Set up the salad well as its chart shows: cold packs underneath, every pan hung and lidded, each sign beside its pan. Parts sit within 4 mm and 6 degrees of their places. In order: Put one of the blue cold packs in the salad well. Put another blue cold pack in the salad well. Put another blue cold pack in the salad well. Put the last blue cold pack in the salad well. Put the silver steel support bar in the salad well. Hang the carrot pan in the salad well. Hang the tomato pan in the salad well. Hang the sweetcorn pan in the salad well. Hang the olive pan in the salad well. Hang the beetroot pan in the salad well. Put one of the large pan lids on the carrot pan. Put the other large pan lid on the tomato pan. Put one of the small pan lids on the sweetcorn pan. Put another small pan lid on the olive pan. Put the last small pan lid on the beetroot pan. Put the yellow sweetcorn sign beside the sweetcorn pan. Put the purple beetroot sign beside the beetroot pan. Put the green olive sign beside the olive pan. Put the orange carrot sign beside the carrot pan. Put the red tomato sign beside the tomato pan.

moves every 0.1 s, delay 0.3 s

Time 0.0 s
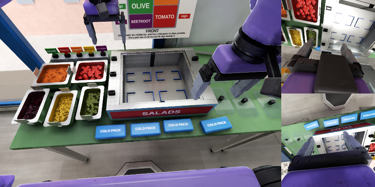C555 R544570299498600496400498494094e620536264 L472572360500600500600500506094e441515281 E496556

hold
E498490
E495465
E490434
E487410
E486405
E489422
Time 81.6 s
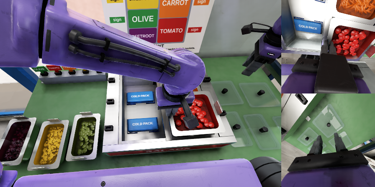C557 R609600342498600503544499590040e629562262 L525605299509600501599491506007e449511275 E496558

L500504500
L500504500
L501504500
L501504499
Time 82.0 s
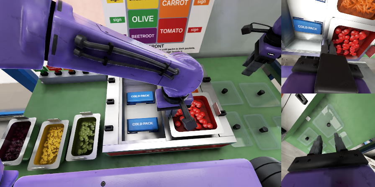C557 R609600342498600503544499590040e629562262 L525607299509600501599491506007e450511275 E496558

L500504499e501504505
L500505499
L499505500
L499504500
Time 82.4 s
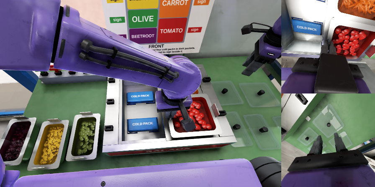C557 R609600342498600503544499590040e629562262 L525610299509600501599491506007e451511275 E496558

L499504500
L500505499
L500505499
L500505499
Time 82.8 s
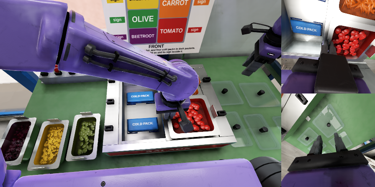C557 R609600342498600503544499590040e629562262 L525612299509600501599491506007e452512276 E496558

L500504500
L500504500
L501504500
L501504499
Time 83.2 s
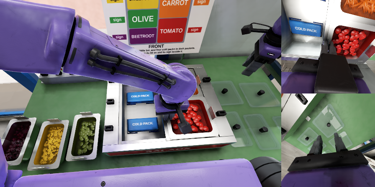C557 R609600342498600503544499590040e629562262 L524615299509600501599491506007e453513277 E496558

L500497499
hold
hold
hold
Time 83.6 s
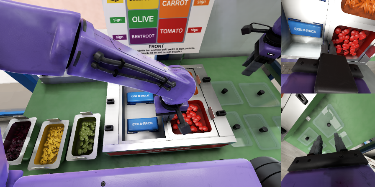C557 R609600342498600503544499590040e629562263 L525616299510600502599490506007e454513277 E496558

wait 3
L501497499
hold
L501498498
L501499498
L501500499499500497500
L501501499499500497500
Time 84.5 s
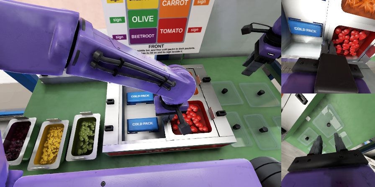C557 R609600342498600503544499590040e629562262 L525616299509600501599491506007e454513277 E496558

L500501500
L499498500500500498500
L500498500
hold
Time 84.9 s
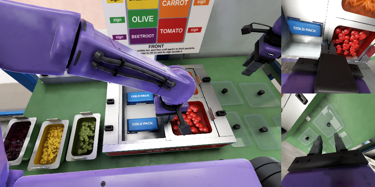C557 R609600342498600503544499590040e629562262 L525617298510600500599490506007e454514278 E496558

hold
hold
hold
hold
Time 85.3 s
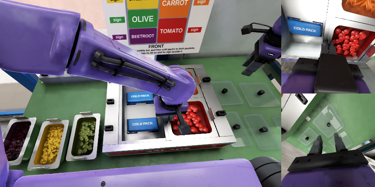C557 R609600342498600503544499590040e629562262 L525617298510600500599490506007e454514278 E496558

L501500500501500500514
L501501500501500500513
hold
L500501500500500499500
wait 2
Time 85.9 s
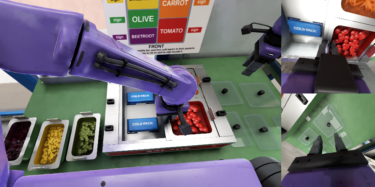C557 R609600342498600503544499590040e629562263 L525617299509600501599491506020e455514277 E496558

hold
hold
hold
hold
L499500499
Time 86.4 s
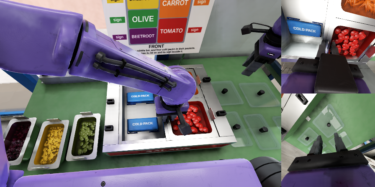C557 R609600342498600503544499590040e629562263 L525617299510600501599490506020e454514277 E496558

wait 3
L499491500
L497480500
L491470500500503500500
L482466500500506500500
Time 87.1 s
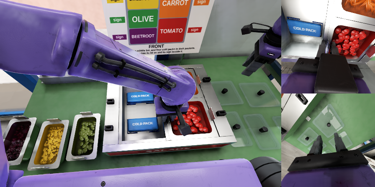C557 R609600342498600503544499590040e629562263 L525617298510600501599490506020e454514277 E496558

L468475500500512501500
L457487500500517501500e454498503
L449497500500521502500
L446500500500522502500
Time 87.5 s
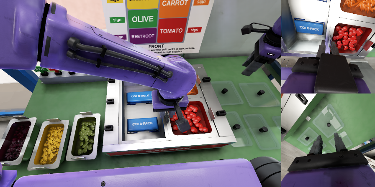C557 R609600342498600503544499590040e629562263 L521607299510600501599490502020e448511275 E496558

L444501499500523502500
L443501498500523502500e444510497
L443502498500523502500
L443502499500522502500
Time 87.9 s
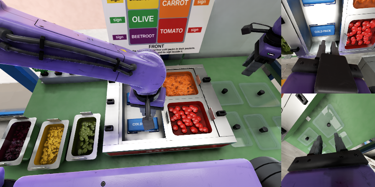C557 R609600342498600503544499590040e629562262 L504605299508600499597491478020e432510276 E496558

L444502500501522502500e446518488
L444501501501522502500
L445500501501522502500
L445499501501522503500e451527478
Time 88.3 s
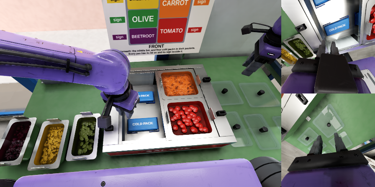C557 R609600342498600503544499590040e629562262 L485605298507600497588493453020e412514274 E496558

L446499501501523503500
L447500502501523502500
L446501501501523502500
L445502501501522502500
